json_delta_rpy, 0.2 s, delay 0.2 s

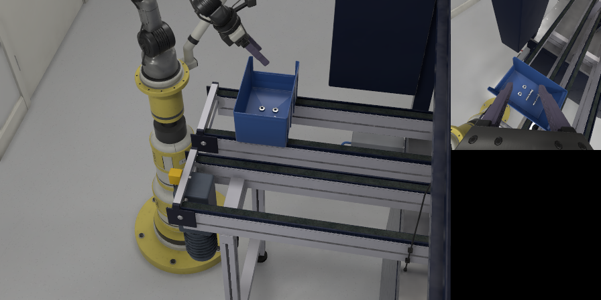R 342 151 1124, 22 51 -83, 96 -28 8, 56. Camera 1560 -673 2410, -57 33 -75, 54 84 -5

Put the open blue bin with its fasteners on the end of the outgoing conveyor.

{"arm": {"position": {"x": 30.7, "y": -23.1, "z": -14.4}, "rotation": {"roll": 0.0, "pitch": 1.1, "yaw": -7.9}}}
